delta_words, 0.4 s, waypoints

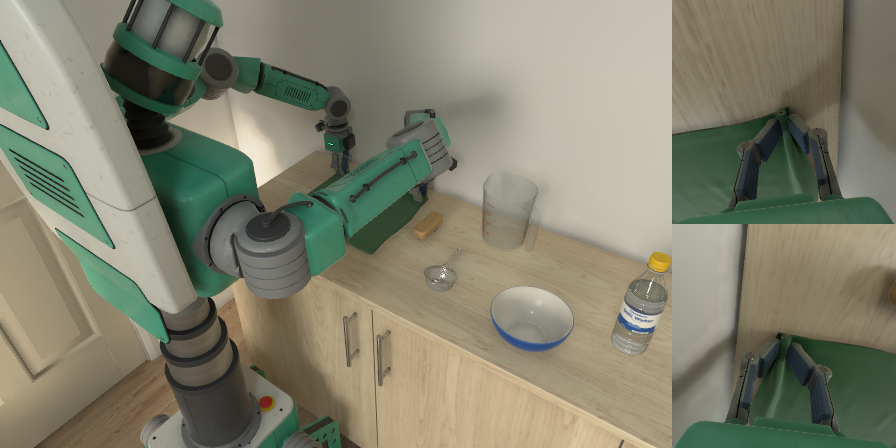R 171 824 1208, 3 100 4, -59 5 -80, 13. L -38 824 1364, 3 100 4, 60 -5 80, 11. Base. Camera 837, -4 60 80, 100 7 0

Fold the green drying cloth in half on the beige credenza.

R left 1 down 3 near 1 tipaway 0 close 8 L left 1 down 4 near 2 tipaway 0 close 8 B500500500
